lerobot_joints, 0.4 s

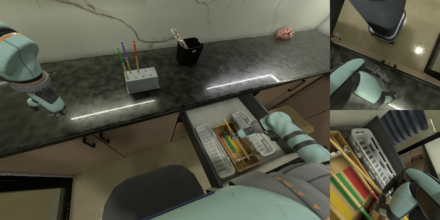R joints -23 59 16 92 132 -93 -94, 249 -492 88, 21 1 -98, -6 100 -1, 0, tips 15 30 90, 16 46 91, 6 36 58. L joints 93 72 -67 120 -132 130 92, 429 267 378, 22 74 -63, 24 59 77, 21, tips 13 -23 104, 17 -56 106, 3 -56 105. Torso joints 196. Base. Camera 161 -24 682, 50 -19 -84, -28 -96 5
{"right_j1.pos": -22.9, "right_j2.pos": 58.8, "right_j3.pos": 16.2, "right_j4.pos": 92.2, "right_j5.pos": 131.6, "right_j6.pos": -92.7, "right_j7.pos": -94.2, "right_grip.pos": 0, "right_thumb_x.pos": 14.8, "right_thumb_y.pos": 29.8, "right_thumb_z.pos": 90.4, "right_index_x.pos": 15.6, "right_index_y.pos": 45.8, "right_index_z.pos": 91.5, "right_middle_x.pos": 5.5, "right_middle_y.pos": 36.5, "right_middle_z.pos": 57.9, "left_j1.pos": 93.2, "left_j2.pos": 71.9, "left_j3.pos": -67.2, "left_j4.pos": 119.8, "left_j5.pos": -132.4, "left_j6.pos": 129.9, "left_j7.pos": 92.0, "left_grip.pos": 26, "left_thumb_x.pos": 12.6, "left_thumb_y.pos": -22.6, "left_thumb_z.pos": 104.3, "left_index_x.pos": 17.5, "left_index_y.pos": -56.1, "left_index_z.pos": 105.6, "left_middle_x.pos": 3.1, "left_middle_y.pos": -56.2, "left_middle_z.pos": 105.4, "t1.pos": 196.1, "forward.pos": 0.0, "left.pos": 0.0, "turn_left.pos": 0.0}

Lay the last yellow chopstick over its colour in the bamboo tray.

{"right_j1.pos": -18.6, "right_j2.pos": 59.8, "right_j3.pos": 10.9, "right_j4.pos": 80.1, "right_j5.pos": 133.1, "right_j6.pos": -97.0, "right_j7.pos": -94.8, "right_grip.pos": 0, "right_thumb_x.pos": 15.4, "right_thumb_y.pos": 31.7, "right_thumb_z.pos": 89.4, "right_index_x.pos": 16.3, "right_index_y.pos": 43.7, "right_index_z.pos": 90.0, "right_middle_x.pos": 5.5, "right_middle_y.pos": 36.6, "right_middle_z.pos": 57.3, "left_j1.pos": 93.2, "left_j2.pos": 71.9, "left_j3.pos": -67.2, "left_j4.pos": 119.8, "left_j5.pos": -132.4, "left_j6.pos": 129.9, "left_j7.pos": 92.0, "left_grip.pos": 26, "left_thumb_x.pos": 12.6, "left_thumb_y.pos": -22.7, "left_thumb_z.pos": 104.3, "left_index_x.pos": 17.5, "left_index_y.pos": -56.2, "left_index_z.pos": 105.6, "left_middle_x.pos": 3.1, "left_middle_y.pos": -56.1, "left_middle_z.pos": 105.4, "t1.pos": 196.1, "forward.pos": -0.1, "left.pos": -0.1, "turn_left.pos": 0.0}
